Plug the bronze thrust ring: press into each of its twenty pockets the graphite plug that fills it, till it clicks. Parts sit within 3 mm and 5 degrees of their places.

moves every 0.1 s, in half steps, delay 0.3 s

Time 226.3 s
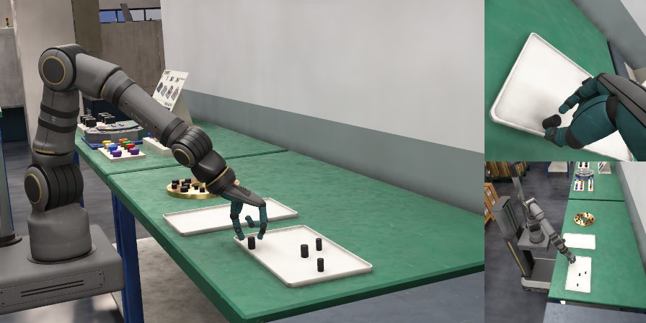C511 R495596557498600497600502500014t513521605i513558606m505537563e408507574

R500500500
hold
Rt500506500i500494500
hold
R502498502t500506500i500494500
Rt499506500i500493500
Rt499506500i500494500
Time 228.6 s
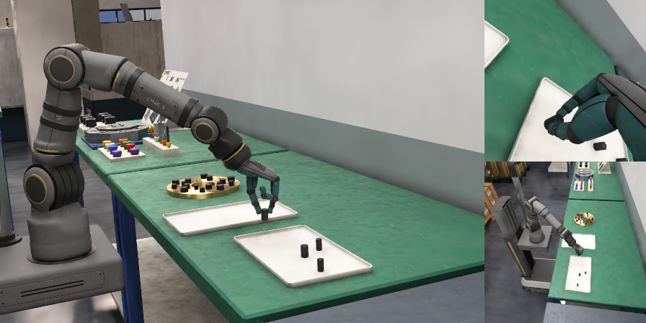C511 R504586576498600496599502511003t513528605i513551606m505537555e409507578

R507492624500480498500
R505494624500482498500
R505494626500482500500
R501496626502482500500
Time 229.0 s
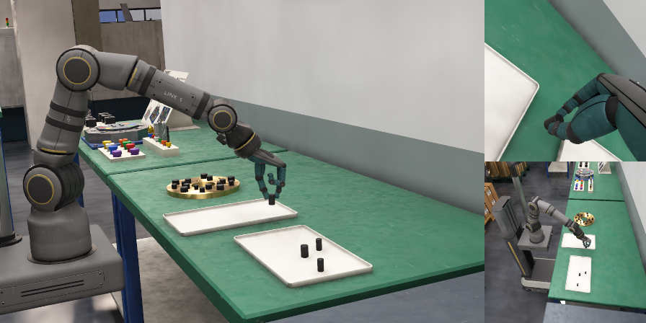C511 R509585599498600496597502524003t513528605i513551606m505537555e414508581

R493498627502482500500
R485500623500482500500
R477500624500480500500
R471502622500480500500
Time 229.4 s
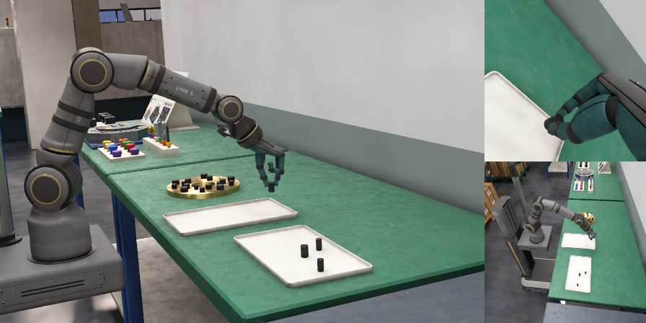C511 R509584623499600496594502535003t513528605i513551606m505537555e418510586

R465504620502482500500
R461502616502482498500
R456500615502482498500
R452500615500482500500
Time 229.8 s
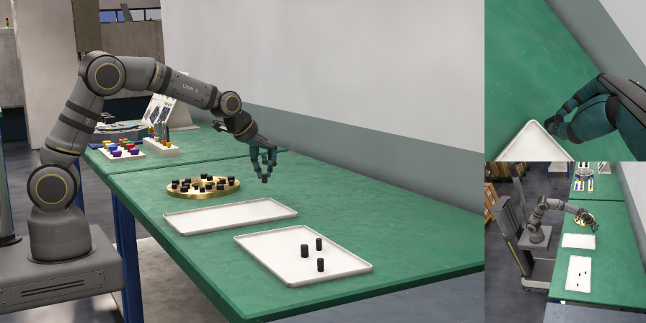C511 R505584647499600496588503547003t513528605i513551606m505537555e422513593

R446502613500482500500
R442506611500482500500
R438506608502480500500
R440506604502482500500
